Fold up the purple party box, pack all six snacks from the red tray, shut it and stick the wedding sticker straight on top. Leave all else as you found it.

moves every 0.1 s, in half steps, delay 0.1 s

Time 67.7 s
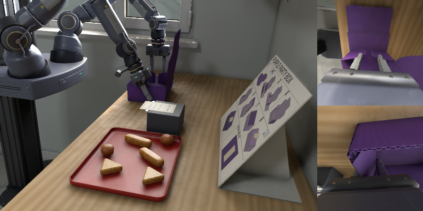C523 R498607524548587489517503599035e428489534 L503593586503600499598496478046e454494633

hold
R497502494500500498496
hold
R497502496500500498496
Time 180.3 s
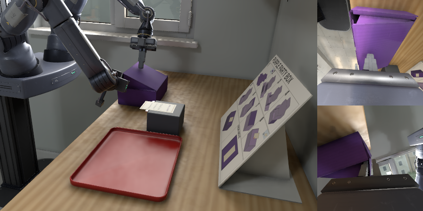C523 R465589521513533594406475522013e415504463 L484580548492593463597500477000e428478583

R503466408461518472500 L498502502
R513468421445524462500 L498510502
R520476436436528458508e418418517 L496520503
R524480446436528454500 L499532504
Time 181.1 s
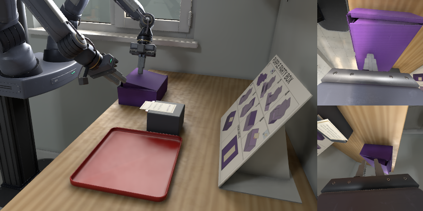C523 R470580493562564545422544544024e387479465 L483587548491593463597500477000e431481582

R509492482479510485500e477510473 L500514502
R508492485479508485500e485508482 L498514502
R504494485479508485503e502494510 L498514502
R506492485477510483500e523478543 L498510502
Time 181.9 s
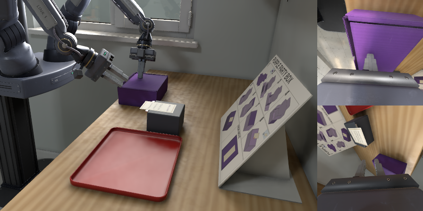C523 R474577484581557513443575533027e388476471 L483592548492593463597500477000e433483581

R516486459452522467503 L496504501
R512486462454522469500 L501492504
R508488472466516477500 L508472509
R504492485480510487500 L532458511
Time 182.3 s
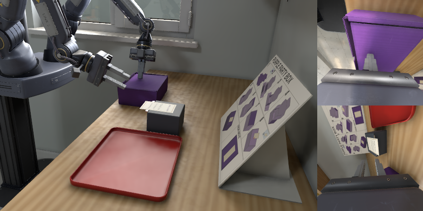C523 R477575476591538486464592513030e401478480 L484592548492593464597500477000e433483581

L563458516
L576470518500502500500
L563482516e536528510
L536492510
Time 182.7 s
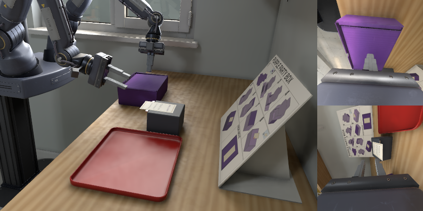C523 R478574474593531478470595506030e405480482 L495584551492593464597500477000e436485583

L513494504
L500498500
hold
hold
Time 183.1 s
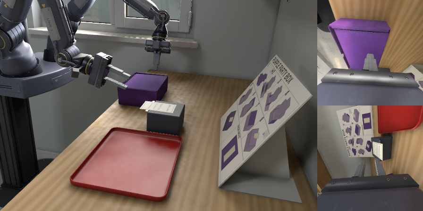C523 R478574474593531479470595507030e405480482 L500583552491593464597500476000e439487584

hold
R502512500499500496500
R506528497499500492500
R511548494496500490500
R517560491496500488500
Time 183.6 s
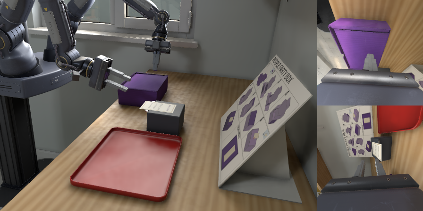C523 R479577474593529478472596506030e409483481 L500583552491593464597500476000e439487584

R531560489498500488500
R543546489499500492500
R551530490
R549516492
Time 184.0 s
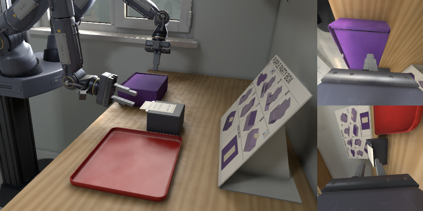C523 R486589471595521478479598504030e422499479 L500583552491593464597500476000e439487584

R538506494
R522500498
R508498501
R502498500500500498500
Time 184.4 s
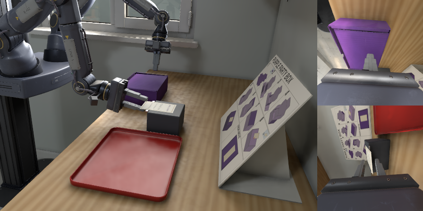C523 R494592470595521478479598504030e425502480 L500583552491593464597500476000e439487584

R498498500
R498498500500500500470
hold
hold
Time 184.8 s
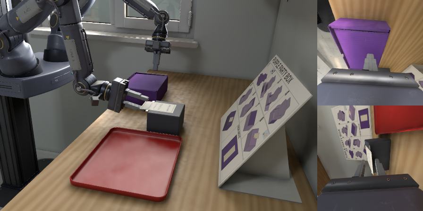C523 R495592470595520478480598504030e425502480 L500583552491593464597500476000e439487584

hold
hold
hold
R496492503
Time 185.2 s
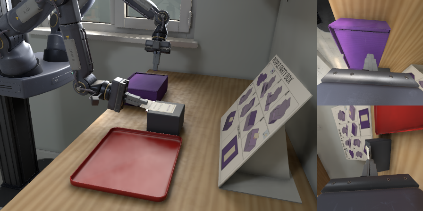C523 R495591470595520478480598504000e425502480 L500583552491593464597500476000e439487584

R494476503
R490450504500500498500
R487428504497500492500
R488424504496500490500e463456498
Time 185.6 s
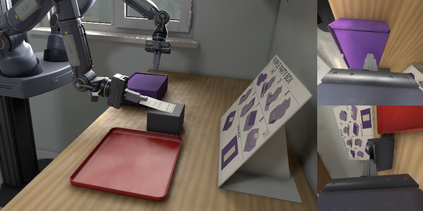C523 R494586470595520478481598504000e422498481 L500583552491593464597500476000e439487584

R489436508499500492500e465462498
R486454529e478470512
R485468567499498496500
R483482596
